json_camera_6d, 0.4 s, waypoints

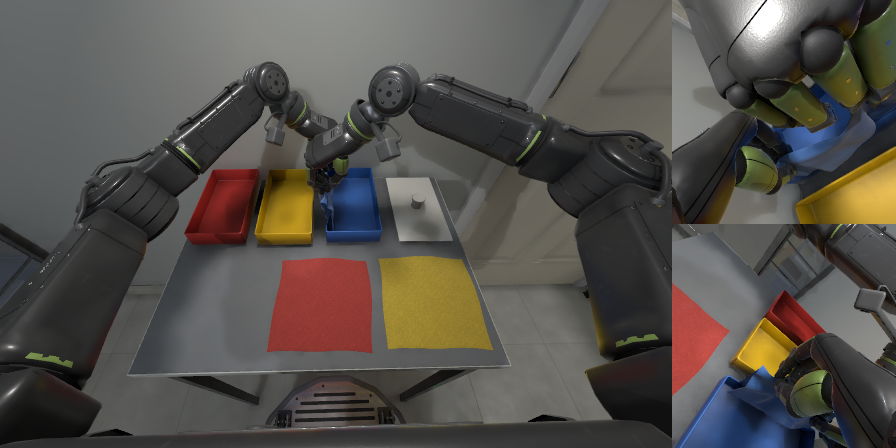R -18 -75 526, 0 55 83, -100 2 -1, 0, tips 17 47 119, 21 58 124, 5 38 121, -12 47 122, -28 50 109. L -22 -145 622, -1 48 88, -100 2 -2, 0, tips 15 -37 124, 22 -49 125, 4 -48 125, -12 -47 122, -28 -49 109. Base. Camera 492, 0 -63 -77
{"right": {"position": [-0.018, -0.075, 0.526], "rotation": [0.023, 0.834, -0.552, -1.000, 0.018, -0.015], "gripper": 0.000, "thumb": [0.017, 0.047, 0.119], "index": [0.021, 0.058, 0.124], "middle": [0.005, 0.038, 0.121], "ring": [-0.012, 0.047, 0.122], "little": [-0.028, 0.050, 0.109]}, "left": {"position": [-0.022, -0.145, 0.622], "rotation": [0.031, 0.879, -0.476, -0.999, 0.025, -0.021], "gripper": 0.000, "thumb": [0.015, -0.037, 0.124], "index": [0.022, -0.049, 0.125], "middle": [0.004, -0.048, 0.125], "ring": [-0.012, -0.047, 0.122], "little": [-0.028, -0.049, 0.109]}, "base": [0.000, 0.000, 0.000]}

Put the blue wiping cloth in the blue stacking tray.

{"right": {"position": [0.006, -0.059, 0.546], "rotation": [0.023, 0.834, -0.551, -1.000, 0.018, -0.015], "gripper": 0.000, "thumb": [0.018, 0.060, 0.112], "index": [0.020, 0.048, 0.119], "middle": [0.005, 0.039, 0.121], "ring": [-0.012, 0.048, 0.121], "little": [-0.028, 0.050, 0.109]}, "left": {"position": [0.004, -0.129, 0.644], "rotation": [0.031, 0.877, -0.479, -0.999, 0.023, -0.022], "gripper": 0.000, "thumb": [0.017, -0.055, 0.117], "index": [0.020, -0.037, 0.120], "middle": [0.005, -0.043, 0.123], "ring": [-0.012, -0.048, 0.122], "little": [-0.027, -0.049, 0.109]}, "base": [0.000, 0.000, 0.000]}
